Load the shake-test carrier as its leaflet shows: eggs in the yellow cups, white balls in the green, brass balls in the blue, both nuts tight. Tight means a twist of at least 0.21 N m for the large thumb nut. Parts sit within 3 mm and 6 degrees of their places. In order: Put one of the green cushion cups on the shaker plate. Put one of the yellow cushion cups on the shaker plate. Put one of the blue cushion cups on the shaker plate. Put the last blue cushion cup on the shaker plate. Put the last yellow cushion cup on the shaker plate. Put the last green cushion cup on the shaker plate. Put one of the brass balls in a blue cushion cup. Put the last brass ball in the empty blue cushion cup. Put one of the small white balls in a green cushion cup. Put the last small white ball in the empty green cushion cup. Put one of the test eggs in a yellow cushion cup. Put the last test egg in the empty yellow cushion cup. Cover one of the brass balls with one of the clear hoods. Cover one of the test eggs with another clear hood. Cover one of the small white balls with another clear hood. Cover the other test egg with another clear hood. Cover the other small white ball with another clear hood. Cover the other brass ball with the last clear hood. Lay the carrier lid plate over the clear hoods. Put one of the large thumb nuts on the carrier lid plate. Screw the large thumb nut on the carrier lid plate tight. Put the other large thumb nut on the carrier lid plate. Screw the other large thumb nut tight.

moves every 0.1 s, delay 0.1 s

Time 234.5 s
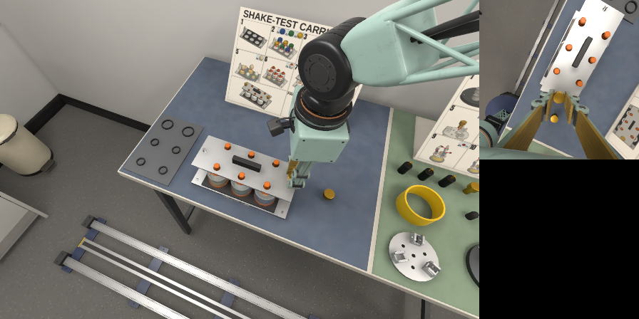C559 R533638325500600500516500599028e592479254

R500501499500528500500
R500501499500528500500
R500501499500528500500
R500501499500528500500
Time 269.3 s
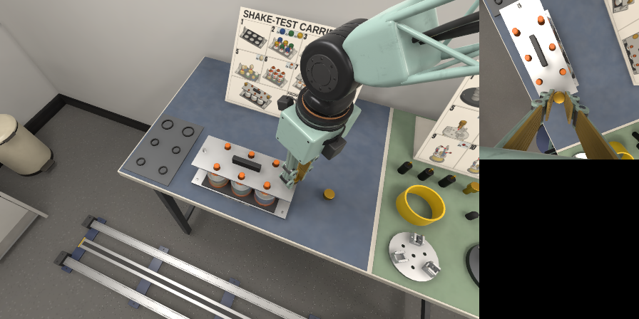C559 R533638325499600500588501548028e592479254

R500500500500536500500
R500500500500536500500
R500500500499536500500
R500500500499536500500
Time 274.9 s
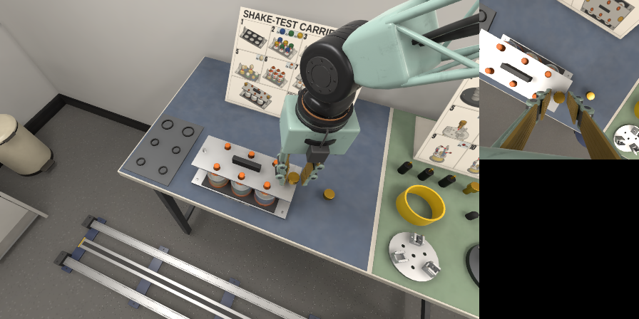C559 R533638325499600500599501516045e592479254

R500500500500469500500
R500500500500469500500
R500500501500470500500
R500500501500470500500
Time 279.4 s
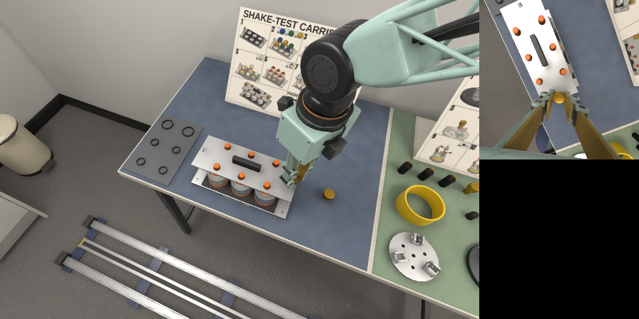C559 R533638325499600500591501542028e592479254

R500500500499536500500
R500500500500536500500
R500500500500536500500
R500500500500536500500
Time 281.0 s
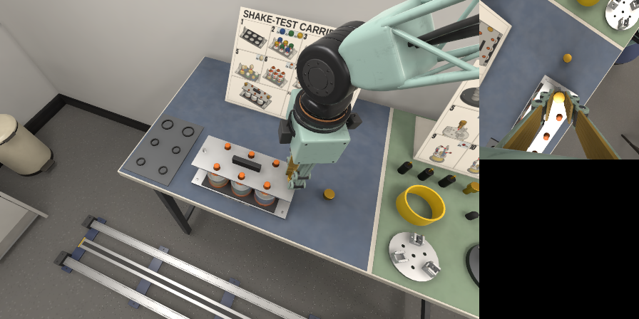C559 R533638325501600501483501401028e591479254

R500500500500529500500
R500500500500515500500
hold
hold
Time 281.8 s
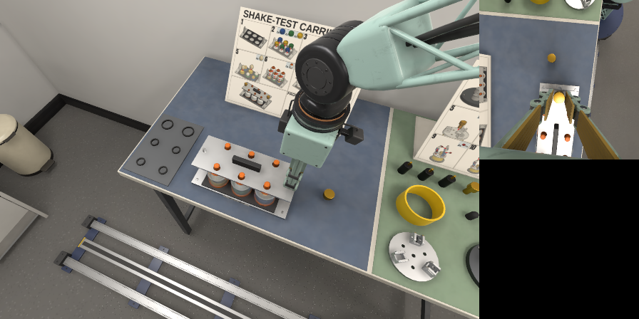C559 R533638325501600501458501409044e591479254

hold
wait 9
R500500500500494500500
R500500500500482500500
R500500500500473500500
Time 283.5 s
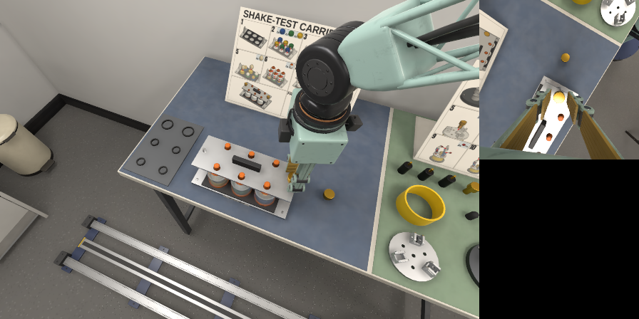C559 R533638325500600501515501401045e591479254

R500500500500469500500
R501500500500470500500
R501500500500470500500
R500500500500469500500
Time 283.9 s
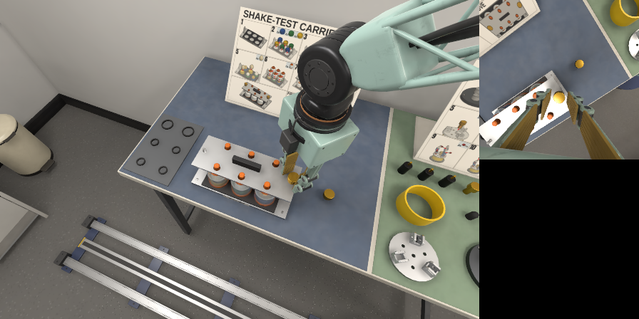C559 R533638325500600501553501415045e592479254

R499500500500469500500
R499500500500470500500
R500500500500469500500
R500500500500469500500
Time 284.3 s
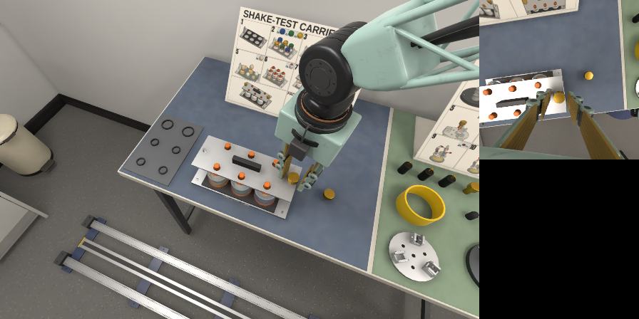C559 R533638325500600501585501448045e592479254

R500500500500470500500
R500500500500470500500
R500500500500469500500
R500500500500469500500
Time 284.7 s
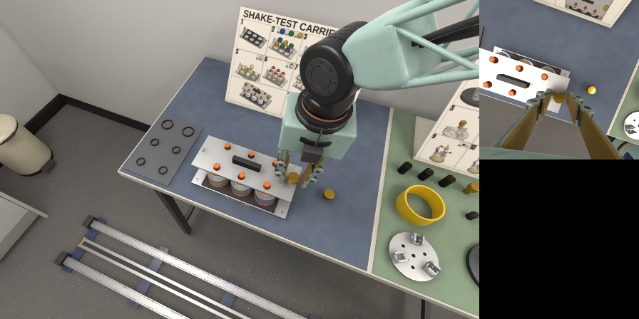C559 R533638325499600501600501492045e592479254

R500500500500469500500
R500500501500470500500
R500500501500470500500
R501500500499469500500
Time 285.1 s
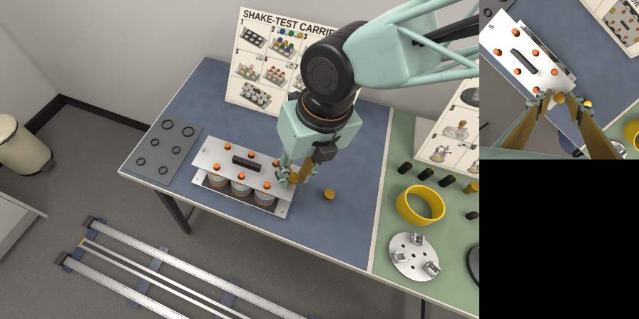C559 R533638325499600500593501537045e592479254

R501500499500469500500
R500500500500470500500
R500499500500470500500
R500500501500469500500
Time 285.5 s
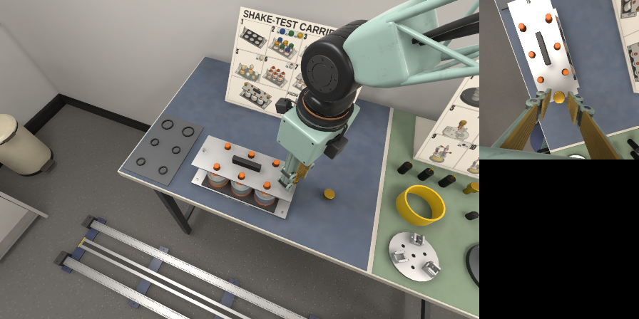C559 R533638325499600499566501575045e592479255

R500500500500475500500
R500500500500487500500
hold
R500500500
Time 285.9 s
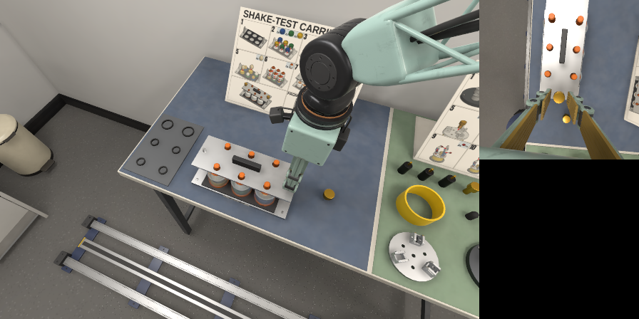C559 R533638325499600499542501591045e592479255

hold
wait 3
R500500500500500500460
R500500500500500500460
R500500500500500500460
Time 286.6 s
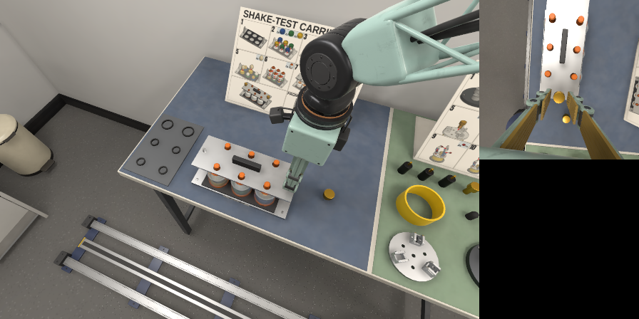C559 R533638325499600499542501591034e592479255

R500500500500500500460
hold
hold
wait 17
R500500500500507500500
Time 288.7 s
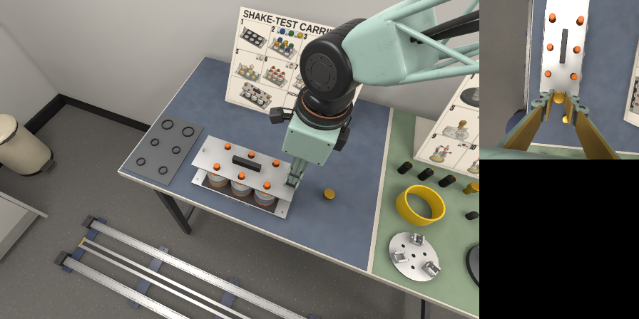C559 R533638325499600499542501591028e592479255

R500500500500521500500
R500500500500532500500
R500500500500536500500
R500500500500536500500
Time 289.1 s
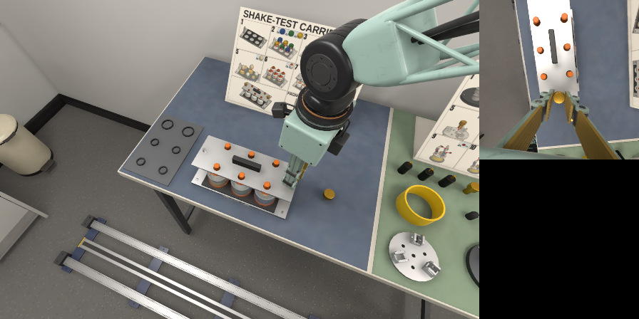C559 R533638325499600500570501571028e592479255

R500500500500536500500
R500500500500536500500
R500500500500536500500
R500500500500536500500
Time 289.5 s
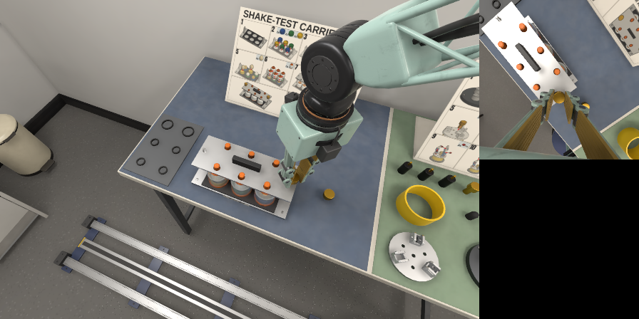C559 R533638325499600500597501525028e592479254

R500500500500536500500
R500500500500536500500
R500500500500536500500
R500500500500536500500
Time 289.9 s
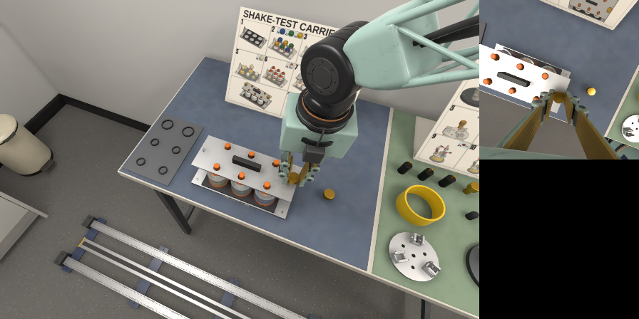C559 R533638325499600501596501471028e592479254

R500500500500536500500
R500500500500536500500
R500500500500536500500
R500500500500536500500
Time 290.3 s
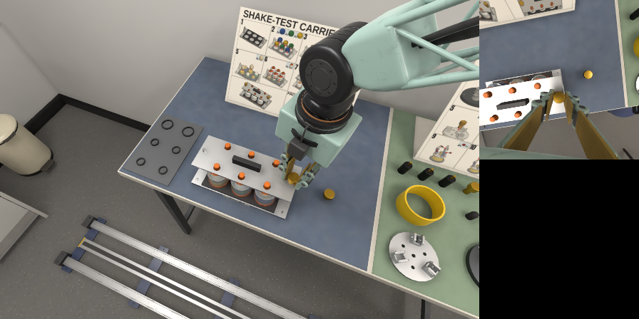C559 R533638325500600501562501421028e592479254

R500500500500536500500
R500500500500536500500
R500500500500536500500
R500500500500536500500
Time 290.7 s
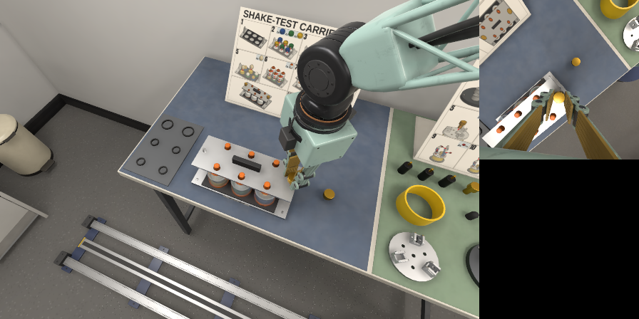C559 R533638325500600501512501401028e591479254

R500500500500536500500
R500500500500536500500
R500500500500531500500
R500500500500517500500
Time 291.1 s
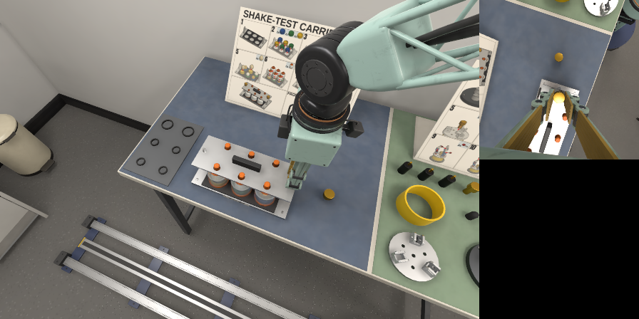C559 R533638325501600501461501408028e591479254

hold
hold
R500500500500500500516
hold
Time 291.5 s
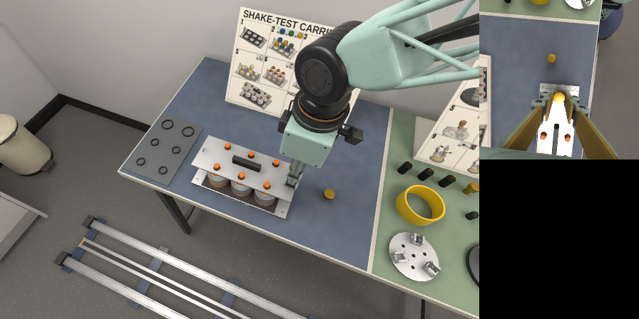C559 R533638325501600501457501410029e591479254

hold
hold
hold
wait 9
R500500500500495500500
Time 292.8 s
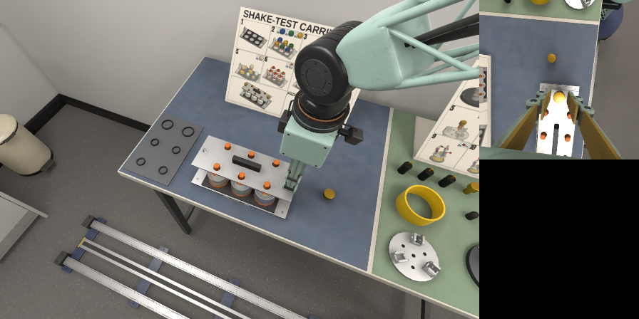C559 R533638325501600501457501410045e591479254

R500500500500483500500
R500500500500473500500
R500500500500469500500
R500500500500469500500
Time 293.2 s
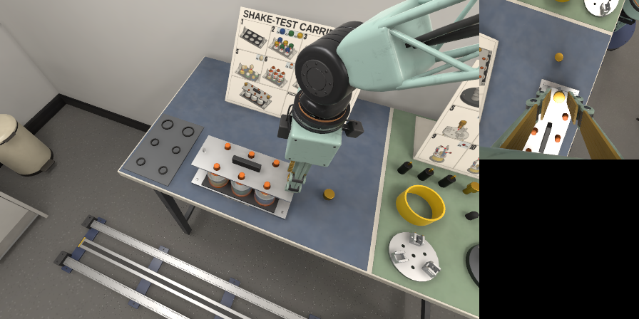C559 R533639325501600501496501400045e591479254

R500500500500469500500
R500500500500469500500
R500500500500470500500
R500500500500470500500
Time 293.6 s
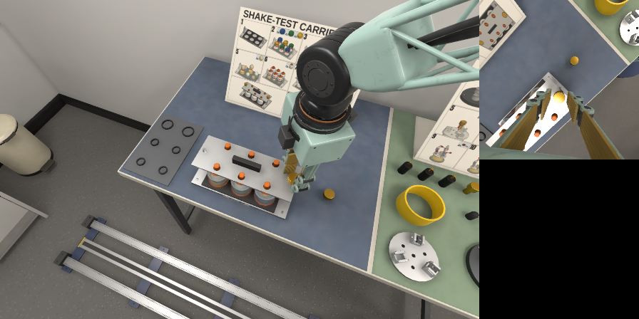C559 R533639325500600501536501407045e591479254

R501500500500469500500
R501500500500469500500
R500500500500470500500
R499500500500470500500
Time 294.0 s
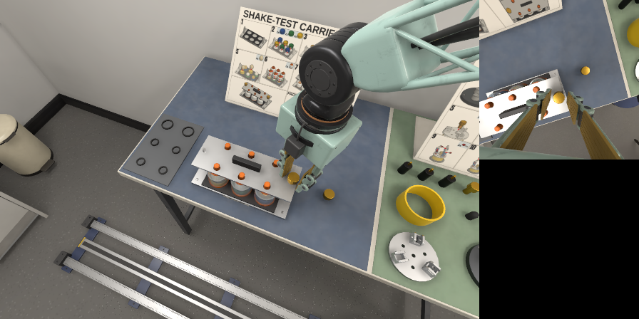C559 R533639325500600501574501433045e592479254

R500500501500469500500
R500500501500469500500
R500500500500469500500
R500500499500470500500
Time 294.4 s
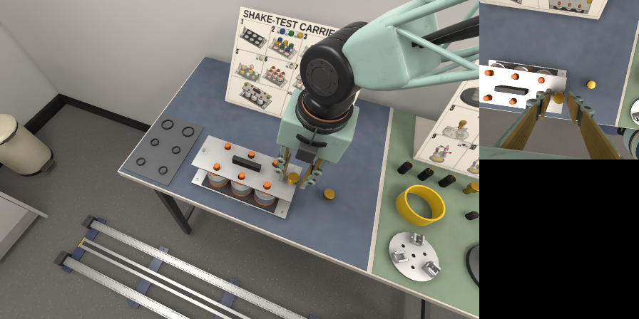C559 R533639325499600501598501479045e592479254

R500500500500470500500
R500500500500469500500
R500500500500469500500
R500499500500470500500
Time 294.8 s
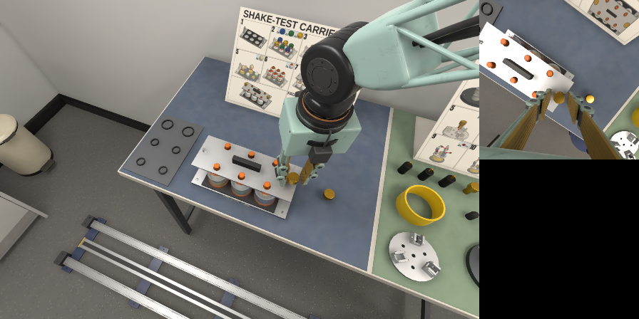C559 R533639325499600501597501525045e592479254

R500500500499470500500
R500500500499469500500
R500500500500469500500
R500500499500469500500
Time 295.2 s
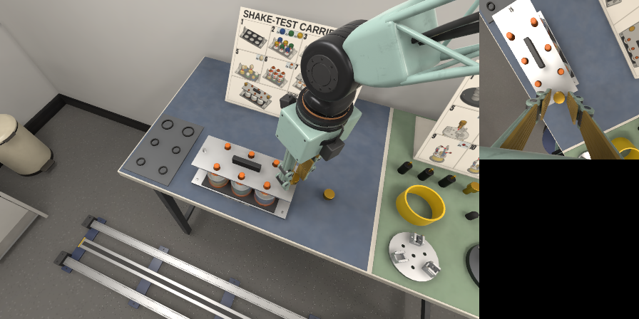C559 R533638325499600499579501561045e592479255

R500500500500469500500
R500500501500470500500
R500500500500475500500
R500501500500486500500
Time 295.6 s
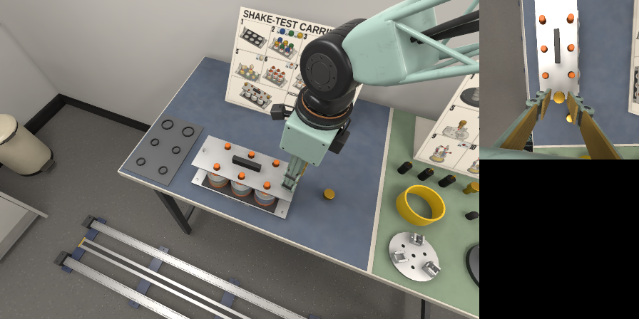C559 R533638325499600499543501590045e592479255

hold
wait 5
R500500500500500500460
R500500500500500500460
R500500500500500500460
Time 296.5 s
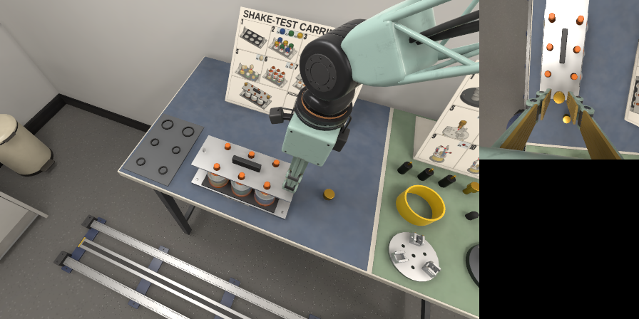C559 R533639325499600499543501590044e592479255

hold
R500500500500500500467
hold
hold
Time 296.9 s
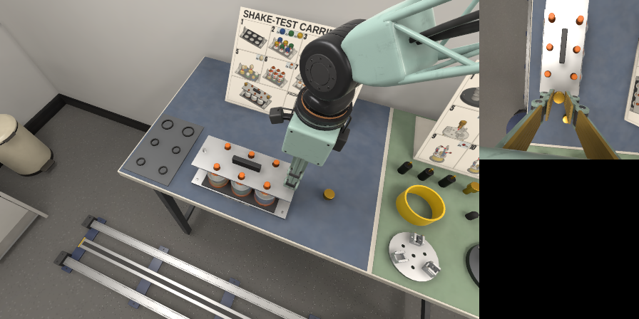C559 R533639325499600499543501590028e592479255

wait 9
R500499500
hold
hold
hold
hold
hold
hold
R500499500500506500500
R500499500500519500500
R500499500500531500500
R500500500500536500500
R500500500500536500500
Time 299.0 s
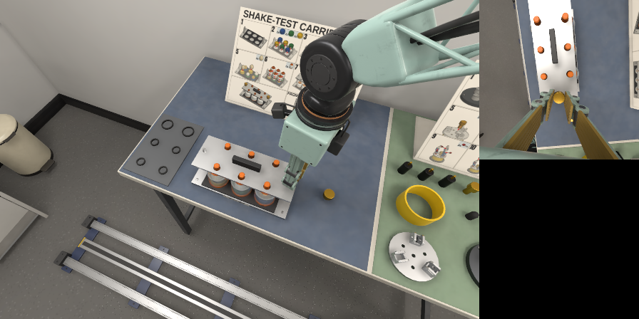C559 R533639325499600499570501572028e592479255

R500500500500536500500
R500500500500536500500
R500500500500536500500
R500500500500536500500
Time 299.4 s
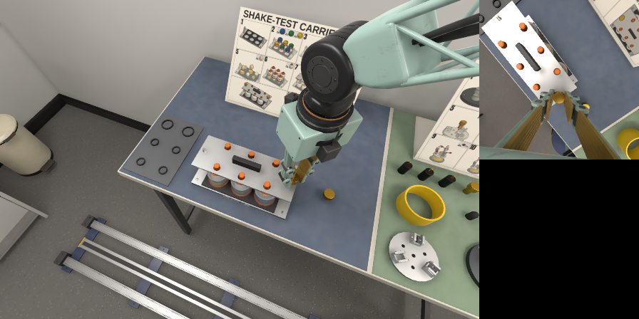C559 R533639325499600500598501519028e592479254

R500500500500536500500
R500500500500536500500
R500500500500536500500
R500500500500536500500
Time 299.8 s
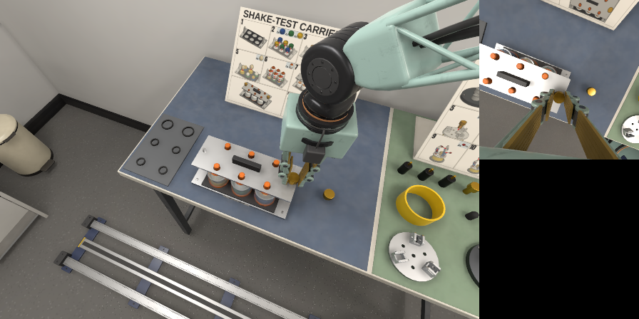C559 R533639325499600501596501471028e592479254

R500500500500536500500
R500500500500536500500
R500500500500536500500
R500500500500536500500
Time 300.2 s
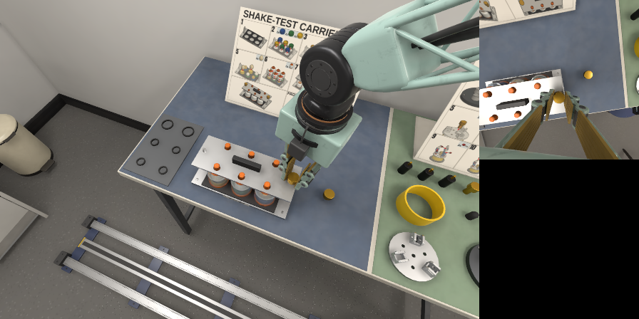C559 R533639325500600501567501426028e592479254

R500500500500536500500
R500500500500536500500
R500500500500536500500
R500499500500536500500
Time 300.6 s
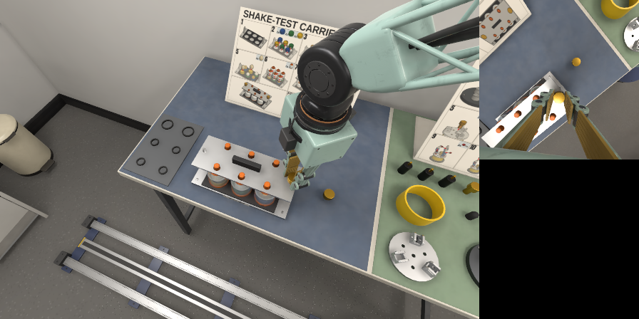C559 R533639325500600501519501402028e591479254

R500500500500536500500
R500500500500536500500
R500499500500531500500
R500499500500518500500
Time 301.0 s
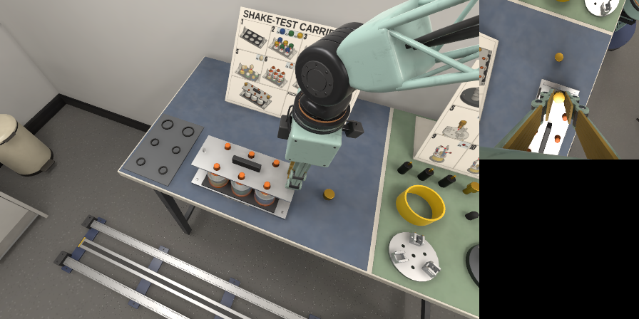C559 R533639325501600501462501408028e591479254

hold
hold
R500499500500500500516
hold
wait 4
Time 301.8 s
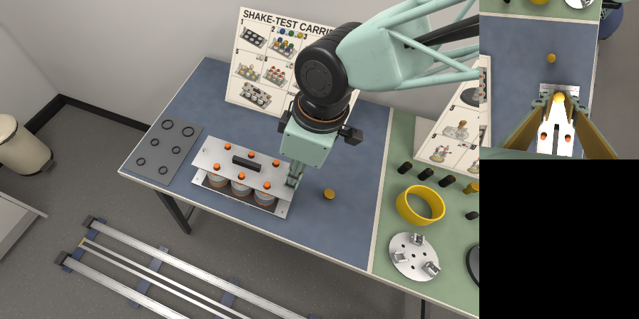C559 R533639325501600501457501410028e591479254

hold
hold
hold
R500501500
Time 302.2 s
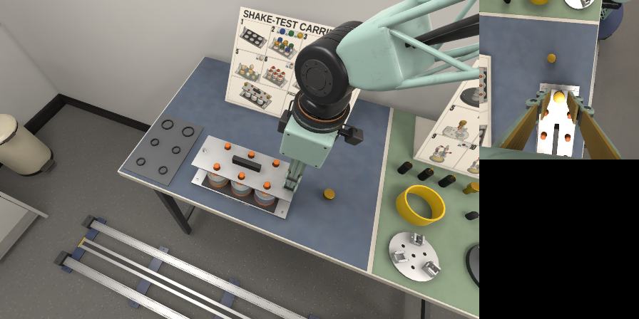C559 R533639325501600501457501410045e591479254

hold
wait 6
R500500500500500500460
R500500500500500500460
R500500500500500500460
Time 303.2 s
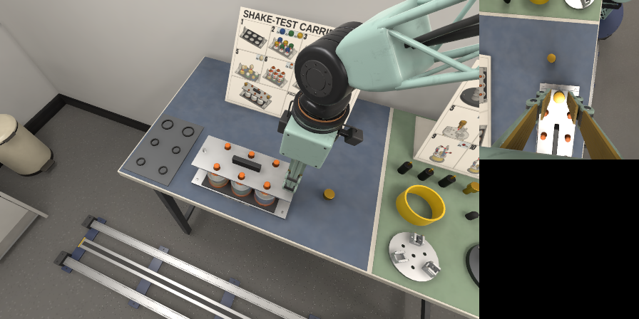C559 R533639325501600501457501410036e591479254

R500500500500500500465
hold
hold
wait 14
R500500500500500500516
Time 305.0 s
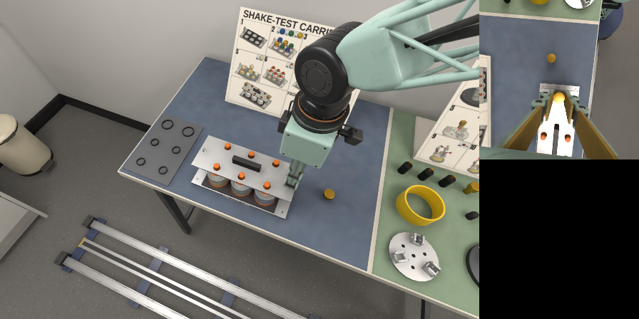C559 R533639325501600501457501410028e591479254

hold
hold
hold
hold
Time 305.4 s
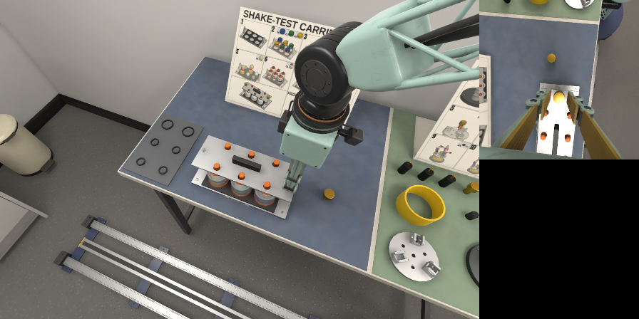C559 R533639325501600501457501410045e591479254

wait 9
R500500500500496500500
R500500500500485500500
R500500500500474500500
R500500500500469500500
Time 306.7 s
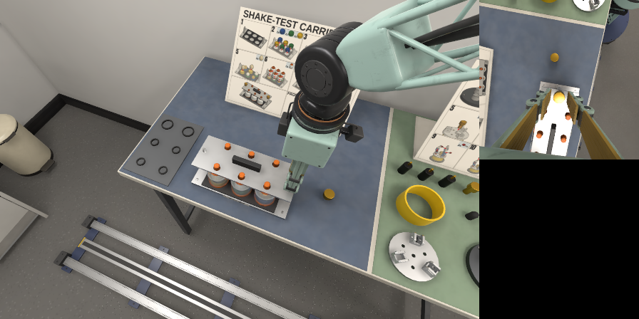C559 R533639325501600501477501403045e591479254

R500500500499469500500
R500500500499469499500
R500500500500469499500
R500500500500469500500
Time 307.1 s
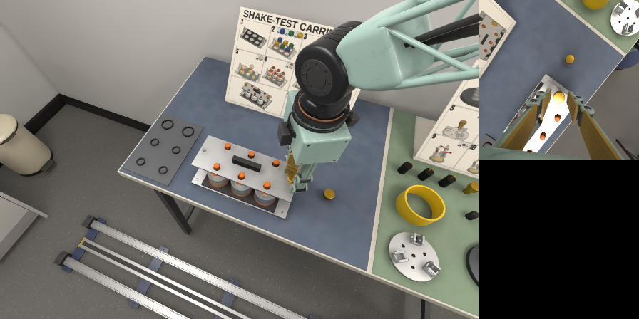C559 R533639325501600501523500403045e591479254

R500500500500469500500
R500500500499470500500
R500500500499470500500
R501500501500469500500
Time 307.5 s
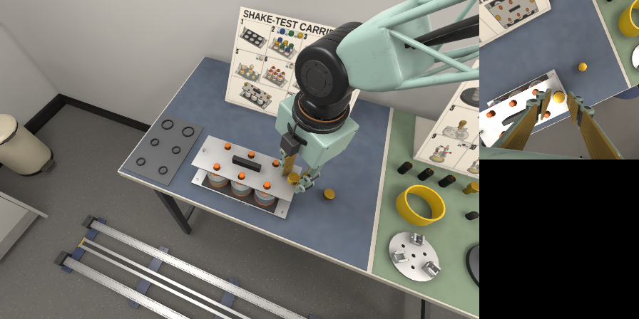C559 R533639325501600500569500427045e591479254

R500500500500469500500
R500500500500470499500
R500500500500470499500
R500500500499469500500
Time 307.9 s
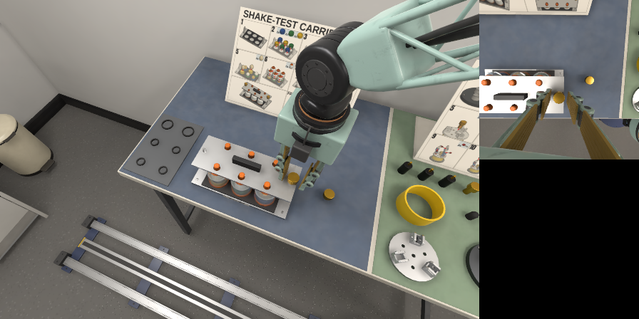C559 R533639325501600501592499460045e591479254

R500500500499469500500
R500500500500470500500
R499500499500469500500
R500500500500469499500
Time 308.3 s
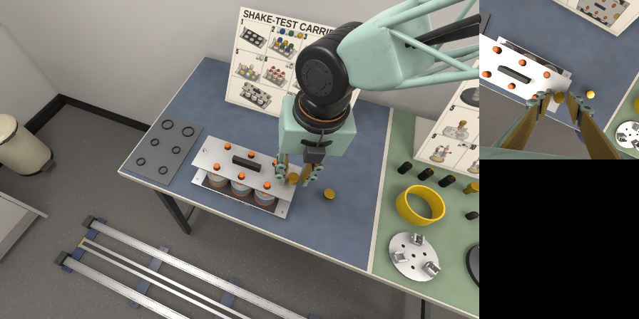C559 R533639324501600501600499506045e591479254

R500501501500469499500
R500500500499470500500
R500499500499470500500
R500500500500469500500
